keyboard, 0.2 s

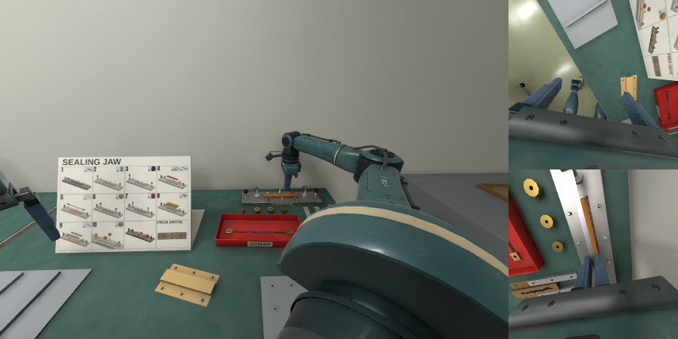R 144 409 621, 0 100 0, -3 0 100, 7. L -378 226 156, 0 100 0, 63 0 78, 110. Base. Head -51 28. Camera 1314, 0 47 88, 100 0 0

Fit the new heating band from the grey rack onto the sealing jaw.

R> d1 f4 w2 e1 x6
